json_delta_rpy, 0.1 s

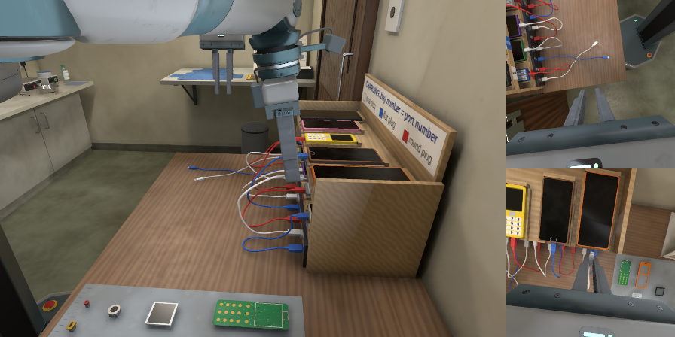R 676 -266 173, 16 -4 -99, -26 -96 0, 11. L 605 228 209, -5 -20 -98, -96 26 0, 24. Camera 524 -717 416, 16 88 -45, 98 -18 0

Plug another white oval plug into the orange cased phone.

{"right": {"grip": 0.00}}
